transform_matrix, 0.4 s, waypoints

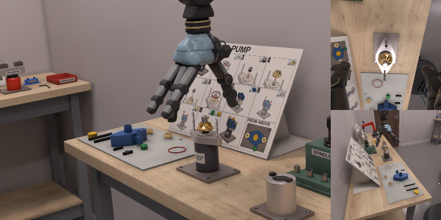R 683 -454 1019, 0 0 -100, -96 -27 0, 152, tips 0 -89 177, 30 125 157, 0 90 178, -30 125 157. Base. Camera 226 -1652 1334, 28 93 -24, 95 -31 -8
matrix: 0.266 -0.964 0.003 0.683 -0.964 -0.266 0.000 -0.454 0.000 -0.003 -1.000 1.019; gripper: 0.152; thumb: 0.000 -0.089 0.177; index: 0.030 0.125 0.157; middle: 0.000 0.090 0.178; ring: -0.030 0.125 0.157
base: 0.000 0.000 0.000

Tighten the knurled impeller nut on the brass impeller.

matrix: 0.438 -0.899 0.002 0.683 -0.899 -0.438 0.001 -0.454 0.000 -0.003 -1.000 1.019; gripper: 0.141; thumb: 0.000 -0.082 0.176; middle: 0.000 0.080 0.178
